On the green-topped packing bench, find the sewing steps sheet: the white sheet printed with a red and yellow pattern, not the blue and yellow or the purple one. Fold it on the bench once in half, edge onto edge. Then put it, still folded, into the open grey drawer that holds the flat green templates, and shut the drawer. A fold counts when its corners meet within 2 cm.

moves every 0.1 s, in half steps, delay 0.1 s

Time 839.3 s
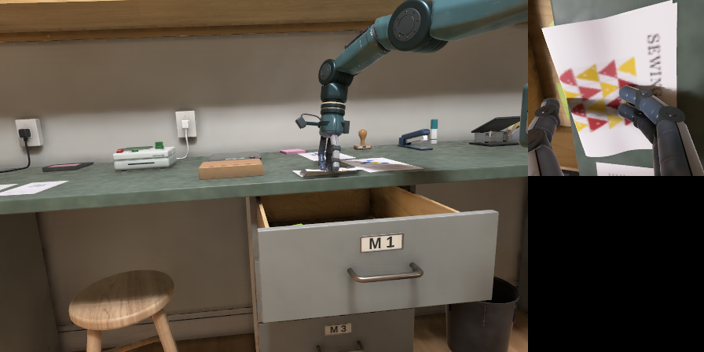C510 R533534451488598486489513599056t500439622i510510623m490507622e571466413

R499502499524506485500m500502501
R500502500520512489500t500502500
R503502500513516493500t500503500
R503502500507516496500
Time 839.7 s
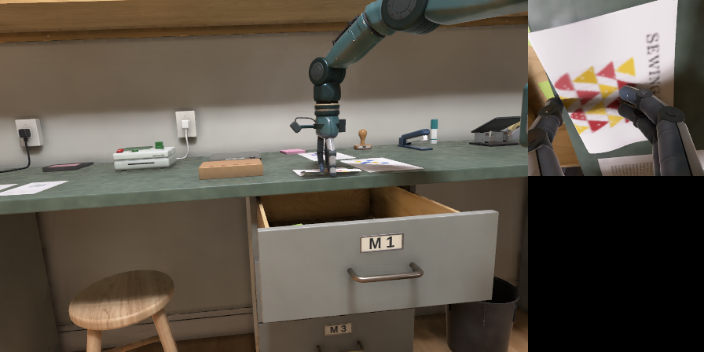C510 R533535452499600502497498600053t500442622i510510623m490508623e566458408

R503502500501510499500t500504500
R503502497500504500500t500505501m500501500
Rt500505501
Rt500506501
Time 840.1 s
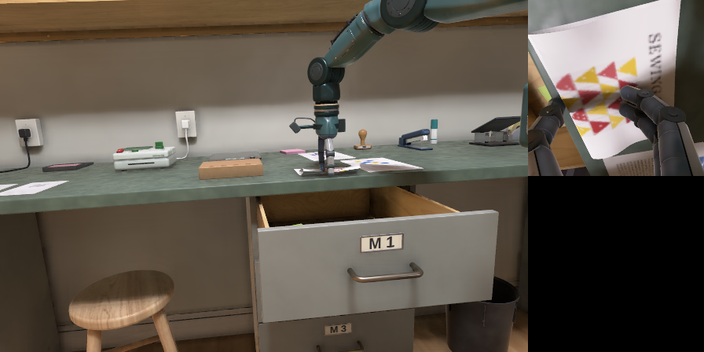C510 R533535452500600504504496600052t500444622i510511624m490509623e566457408

hold
hold
Rt500505500
hold
Rt500505500
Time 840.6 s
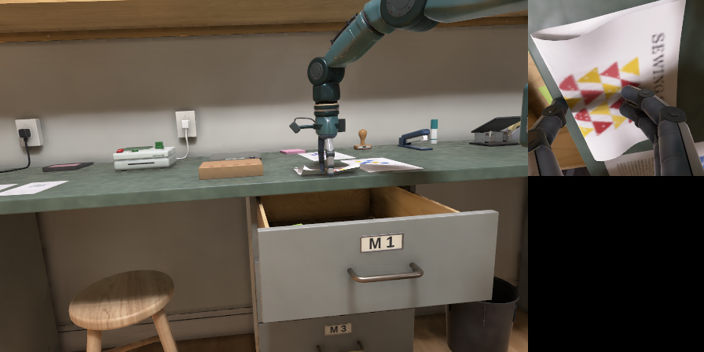C510 R533535452500600504504496600049t500447622i510512624m490509623e566457407

Rt500505500
hold
hold
hold
Rt500503501
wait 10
Rt500498500
Rt500502501
hold
Rt500502501
hold
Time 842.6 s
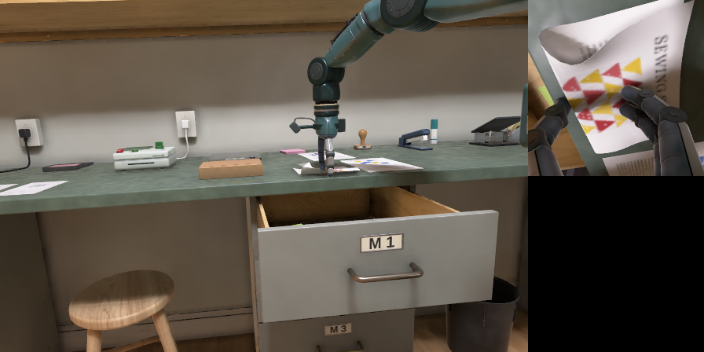C510 R533535452500600504504496600047t500450623i510512624m490509623e566457407

Rt500501501
Rt500502501
Rt500503502
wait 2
Rt500501501
R503504500t500498500
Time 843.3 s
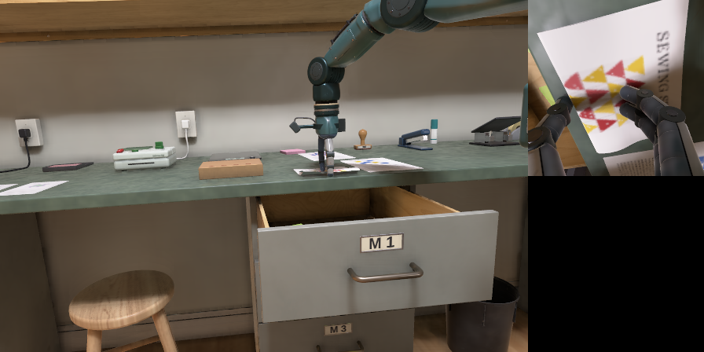C510 R533535452500600503504497600045t500450624i510510624m490509623e566457407

R503504500499500501500t500490498
R504504499494500506500t500487497
R504500499489498511500t500485496
R501500499503500497500t500488496
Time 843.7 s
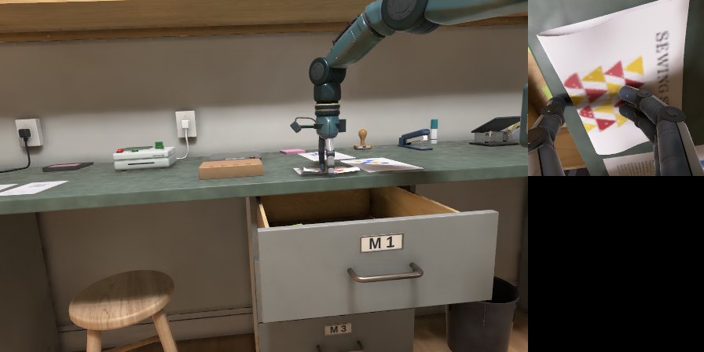C510 R533535452497600500504500600055t500441622i510510623m490509623e566458408

Rt500496499
Rt500502501
R503500497t500505502
hold
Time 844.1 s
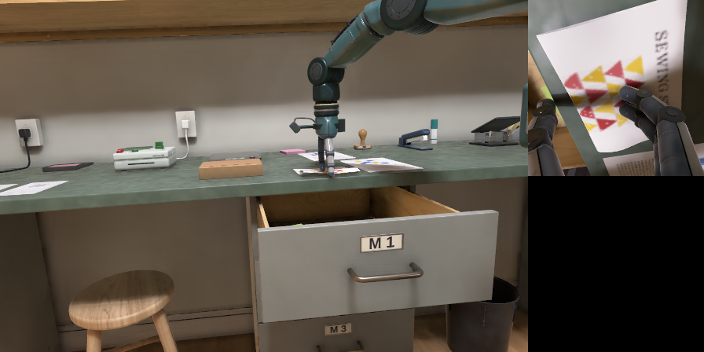C510 R533535452500600502504498600059t500436621i510510623m490509623e566458408

R503500497497500503500
R504500499493498507500
R504500499490498513500
R506500500486498517500
